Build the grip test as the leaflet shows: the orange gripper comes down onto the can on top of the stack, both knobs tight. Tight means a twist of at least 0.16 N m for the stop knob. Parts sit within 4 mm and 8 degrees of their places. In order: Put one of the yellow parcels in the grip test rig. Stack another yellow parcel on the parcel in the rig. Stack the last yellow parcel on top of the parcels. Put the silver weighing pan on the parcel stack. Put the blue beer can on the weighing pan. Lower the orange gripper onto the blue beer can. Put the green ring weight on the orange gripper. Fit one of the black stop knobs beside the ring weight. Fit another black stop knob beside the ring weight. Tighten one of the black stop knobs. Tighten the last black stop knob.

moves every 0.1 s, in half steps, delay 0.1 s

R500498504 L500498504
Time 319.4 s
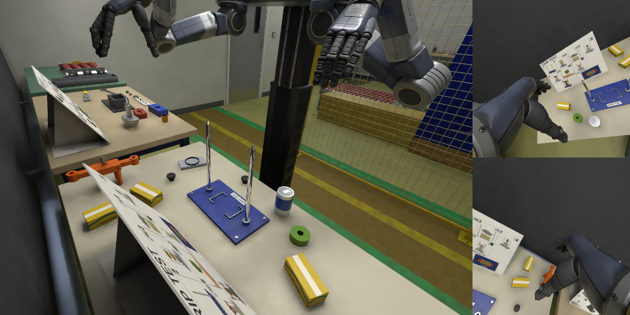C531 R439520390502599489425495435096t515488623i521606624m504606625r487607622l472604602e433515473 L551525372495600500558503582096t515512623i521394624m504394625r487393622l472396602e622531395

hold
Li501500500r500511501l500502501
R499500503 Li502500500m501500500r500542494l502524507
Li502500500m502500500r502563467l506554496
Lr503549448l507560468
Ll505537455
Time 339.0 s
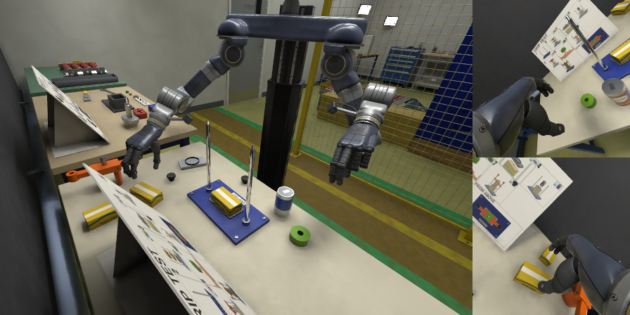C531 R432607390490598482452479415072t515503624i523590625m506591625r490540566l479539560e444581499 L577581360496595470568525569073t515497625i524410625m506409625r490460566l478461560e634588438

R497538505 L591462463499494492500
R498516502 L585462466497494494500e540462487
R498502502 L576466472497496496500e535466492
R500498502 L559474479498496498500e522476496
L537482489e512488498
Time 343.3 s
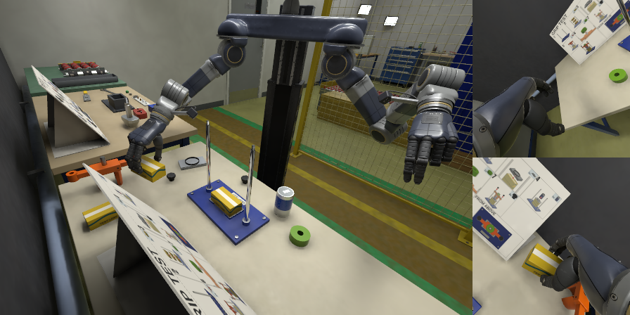C531 R442592383489598483447480418045t516516624i523576625m506576625r490542557l478541552e439574485 L603570349502595468565523573073t515497625i524410625m506409625r490460566l478461560e644579435

R580440459500512500500e509464407
R589456465500514500500e524470406
R599470472500516500500e536476410
R603490483500518502500e548486418
R605508495500518502500e555496431
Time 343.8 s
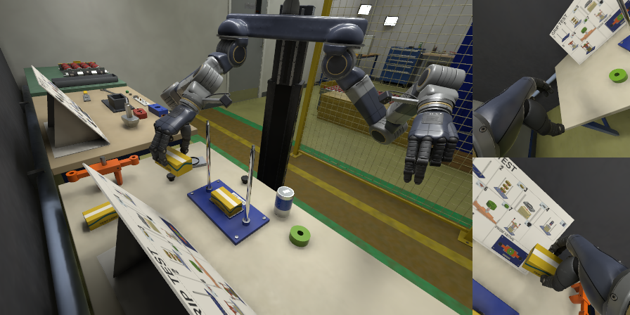C531 R467582373487598485436480426045t515516624i523576625m506576625r490542556l478542551e447566460 L603570349502595468565523573073t515497625i524410625m506409625r490460566l478461560e644578435

R601528510500516500500e556508449
R595542521500514500500e555520466
R583556530500512500500e549528481
R571570532500510500500e546534494
R556580526500506500500e536536508
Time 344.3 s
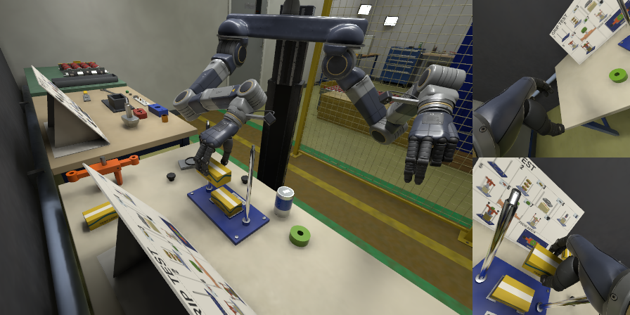C531 R492595378485598486427480435045t515516624i523576625m506576625r490542556l478542551e461572451 L604570349502595468565523573073t515497625i524410625m506409625r490460566l478461560e644579435

R538582521e527534515
R521568514500502498500e517528515
R508548509e508518513
R503524504500500500500
hold
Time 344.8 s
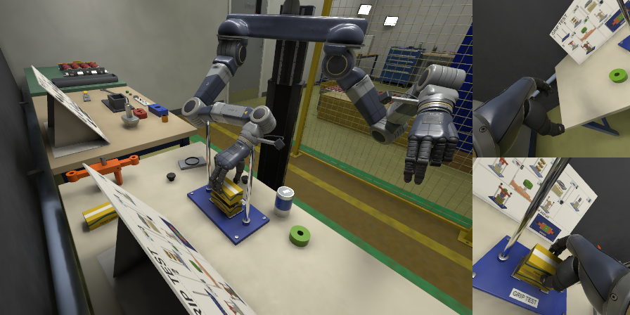C531 R498611381484598487426480436045t515516624i523576625m506576625r490542556l478542551e466578455 L603570349502595468565523573073t515497625i524410625m506409625r490460566l478461560e644578435

hold
hold
R498500502500500498500
R499504504501498496500
R501506504503498493500
R501506504
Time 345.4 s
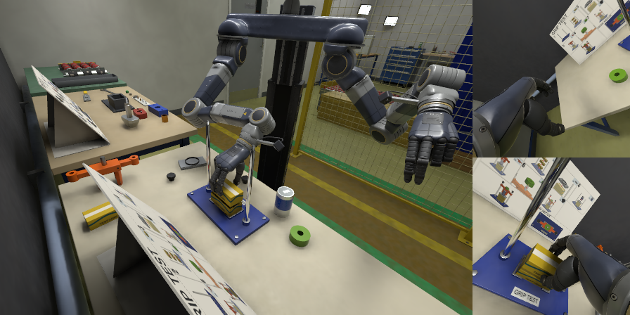C531 R498613381488598488426483435045t515516624i523576625m506576625r490542556l478542551e465579456 L603570349502595468565523573073t515497625i524410625m506409625r490460566l478461560e644579435

R499506504502500498500
R498506502
R498504502
hold
hold
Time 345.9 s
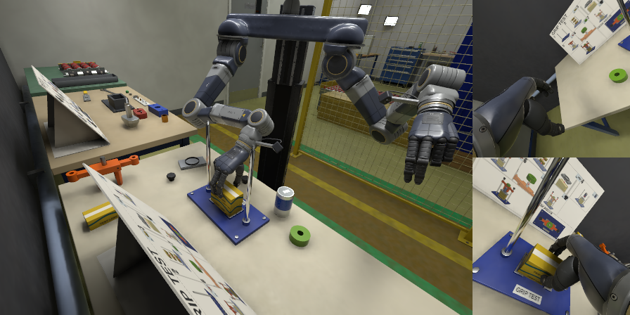C531 R498614382488599489426484435045t515516624i523576625m506576625r490542556l478542551e465580456 L604570349502595468565523573073t515497625i524410625m506409625r490460566l478461560e644578435

R500500502t501518497i499491499m500492498r500501500
Rt500506500i500497500m500497500r500501500
Rt500499500i500501500m500501500r500499500
Rt500498500i500502500m500502500r500499500
Rt500497500i500503500m500503500
Rt500496500i500504500m500504500
Rt500496500i500504500m500504500r500500503l500498504
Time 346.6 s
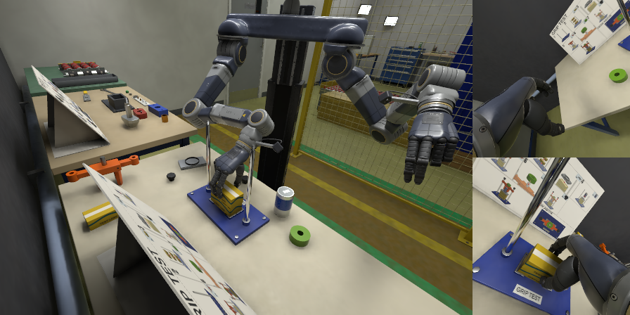C531 R498614382488599489426484435053t515512625i523580625m506580625r490542556l478542551e466580456 L604570349502595468565523573073t515497625i524410625m506409625r490460566l478461560e644579435

Rt500498500i500503500m500503500r500499504l500499503
R498496502t500497500i500504500m500504500r500499507l501498506
R498482502t500493500i500508500m500508500l501500503
R498464502r500499504l500500503
R498444502498500498500r500500502l500500502
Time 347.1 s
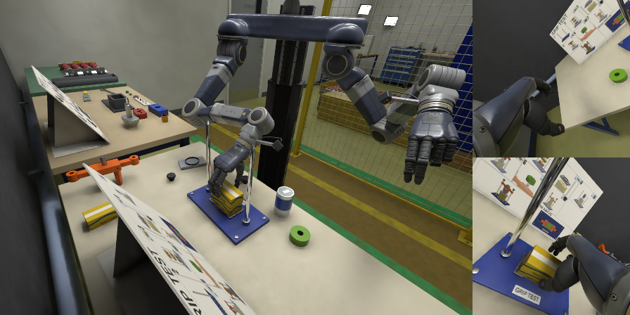C531 R498610382488599489425484435069t515504625i524589625m506589625r490540564l478540557e465579455 L604570349502595468565523573073t515497625i524410625m506409625r490460566l478461560e644579435

R500428502r500500502e492474479
R498422502498500498500e491470475
R498424502498500498500l501500501e494472477
R499438504500500500500e500474476
R500456502503500504500l500499501
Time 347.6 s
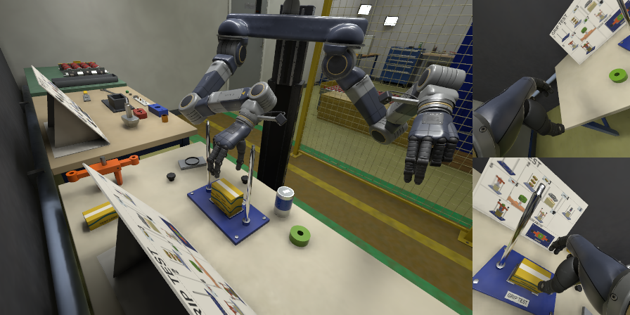C531 R498591382490599487425483436072t515503625i524590625m506590625r490540566l479540559e464572449 L604570349502595468565523573073t515497625i524410625m506409625r490460566l478461560e644579435

R500478502
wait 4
R498500502
hold
hold
R498500502
R498510502e500510500 L498508502e500508500
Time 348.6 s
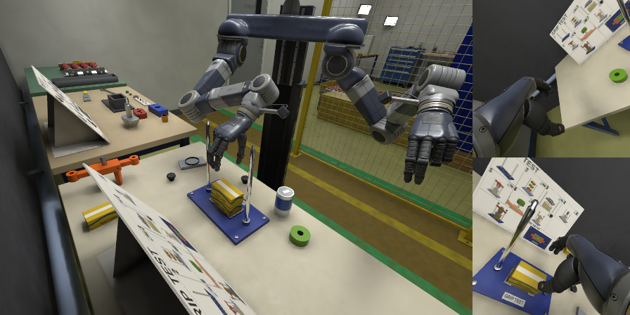C531 R498589382488599488426483435072t515503625i524590625m506590625r490540566l478539560e464570448 L604570349502595468565523573073t515497625i524410625m506409625r490460566l478461560e644579435

R498526502e500526500 L498524502e500524500
R498540502e500538500 L498538502e498538500
R498544502e500542502 L498544502e498544500
R498540502e500542500 L498542502e498542500
R498530502e499536496 L499530504e503534495
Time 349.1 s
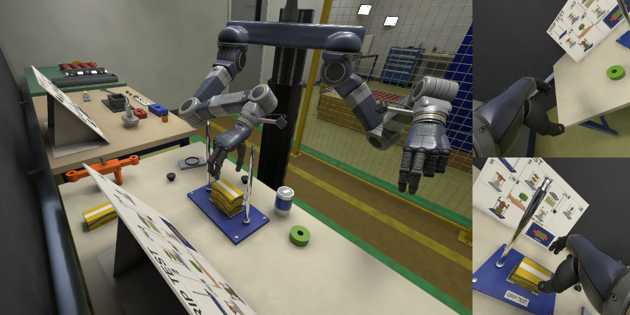C531 R498598382488599488426483435072t515503625i524590625m506590625r490540566l478539560e464580448 L603579349502595468564523573073t515497625i524410625m506409625r490460566l478461560e643589436

R498514502e499520496 L499514504e505518493
Le501504496
hold
L500498502
hold
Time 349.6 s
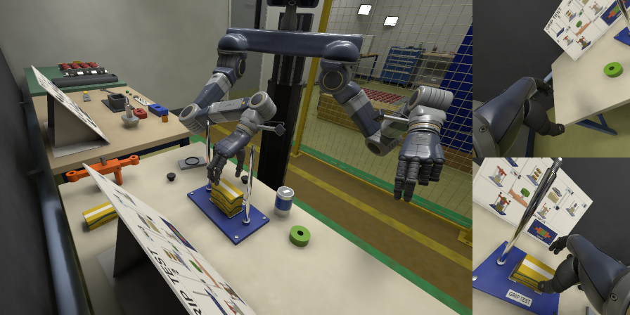C531 R498601382488599488426483435072t515503625i524590625m506590625r490540566l478539560e464583448 L603582349502595468565523573073t515497625i524410625m506409625r490460566l478461560e644591435

hold
R495490495500490502500 L498488502
R487476484500476502500 L498476502500500498500
R474458470494464503500 L501462504
R464442460489458504500 L500450502
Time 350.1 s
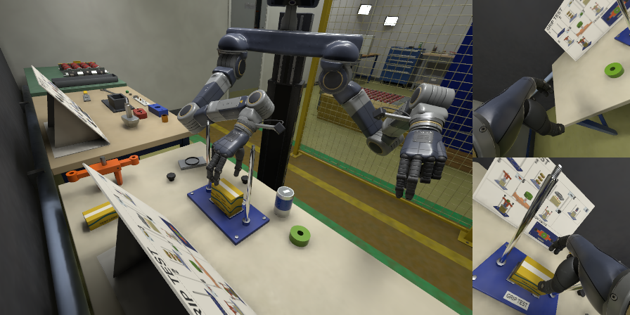C531 R495596377489598485437481424072t515503625i524590625m506590625r490540566l478539560e459580449 L604578349503595468565522573073t515497625i524410625m506409625r490460566l478461560e645588432

R453436454487456506500 L500454502498500500500
R442434452485452509500e437470536 L500464502
R433444457486448513500e433472547 L500478502
R423454467491446516500
R414470477497448519500
